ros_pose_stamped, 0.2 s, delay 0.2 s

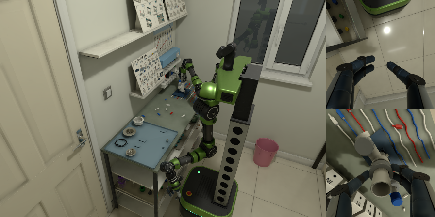R 586 -675 942, -1 1 -100, -87 50 1, 43, tips 0 -30 145, 12 29 146, -12 31 146. L 160 477 676, 0 0 -100, -94 35 0, 26, tips 0 22 146, 12 -21 146, -12 -21 146. Base. Camera -166 1298 1980, 37 -74 -56, -89 -45 0
right_pose: {position: {x: 0.5859, y: -0.6749, z: 0.9422}, orientation: {x: 0.500, y: -0.866, z: -0.004, w: 0.001}}
right_gripper: {position: 0.0432}
right_thumb: {thumb_x: 0.0000, thumb_y: -0.0303, thumb_z: 0.1450}
right_index: {index_x: 0.0115, index_y: 0.0294, index_z: 0.1462}
right_middle: {middle_x: -0.0115, middle_y: 0.0306, middle_z: 0.1465}
left_pose: {position: {x: 0.1599, y: 0.4772, z: 0.6757}, orientation: {x: 0.571, y: -0.821, z: -0.002, w: 0.000}}
left_gripper: {position: 0.0263}
left_thumb: {thumb_x: 0.0000, thumb_y: 0.0224, thumb_z: 0.1457}
left_index: {index_x: 0.0115, index_y: -0.0210, index_z: 0.1463}
left_middle: {middle_x: -0.0115, middle_y: -0.0210, middle_z: 0.1463}
base: {forward: 0.0000, left: 0.0000, turn_left: 0.000}

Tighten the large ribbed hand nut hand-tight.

right_pose: {position: {x: 0.5865, y: -0.6750, z: 0.9427}, orientation: {x: 0.515, y: -0.857, z: -0.002, w: 0.002}}
right_gripper: {position: 0.0447}
right_thumb: {thumb_x: 0.0000, thumb_y: -0.0321, thumb_z: 0.1450}
right_index: {index_x: 0.0115, index_y: 0.0311, index_z: 0.1462}
right_middle: {middle_x: -0.0115, middle_y: 0.0323, middle_z: 0.1465}
left_pose: {position: {x: 0.1600, y: 0.4771, z: 0.6757}, orientation: {x: 0.571, y: -0.821, z: -0.002, w: 0.000}}
left_gripper: {position: 0.0261}
left_index: {index_x: 0.0115, index_y: -0.0209, index_z: 0.1463}
left_middle: {middle_x: -0.0115, middle_y: -0.0209, middle_z: 0.1463}
